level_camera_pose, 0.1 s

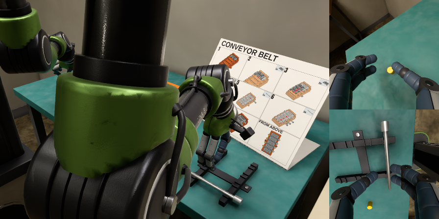R 122 447 530, -5 100 -3, -66 -6 -75, 22, tips 0 -20 146, 12 19 146, -12 19 147. L -432 450 1109, -51 62 60, 86 41 30, 27, tips 0 23 145, 12 -21 146, -12 -21 146. Base. Camera 1379, 0 50 87, 100 0 0
R530612382495600497434494425022t500500500i500500500m500500500 L392613527449562560586541530027t500500500i500500500m500500500 B500500500

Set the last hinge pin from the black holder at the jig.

R532614378496600496433494426022m500501500 L390616529446557561584542535027t500499500
